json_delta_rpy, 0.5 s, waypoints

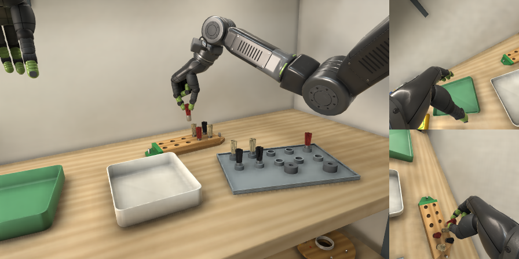R 609 -277 128, -1 -1 -100, 96 29 -1, 2, tips 15 34 124, 16 58 125, 7 45 63, -10 43 56, -22 42 51. L 580 109 288, 0 0 -100, -98 21 0, 96, tips 15 12 123, 21 -106 124, 4 -106 125, -13 -107 122, -28 -104 102. Camera 62 254 322, 66 -67 -33, -73 -68 -7

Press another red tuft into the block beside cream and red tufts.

{"right": {"position": {"x": 18.3, "y": 7.9, "z": -39.0}, "rotation": {"roll": 0.2, "pitch": -0.6, "yaw": 0.1}, "grip": 0.00, "thumb": {"thumb_x": 2.5, "thumb_y": 21.0, "thumb_z": -8.5}, "index": {"index_x": 4.0, "index_y": -21.0, "index_z": -9.5}, "middle": {"middle_x": 0.0, "middle_y": 0.0, "middle_z": -0.1}, "ring": {"ring_x": -0.1, "ring_y": 0.7, "ring_z": -0.6}, "little": {"little_x": 0.2, "little_y": 0.0, "little_z": -0.5}}, "left": {"position": {"x": -0.5, "y": 0.3, "z": 0.0}}}
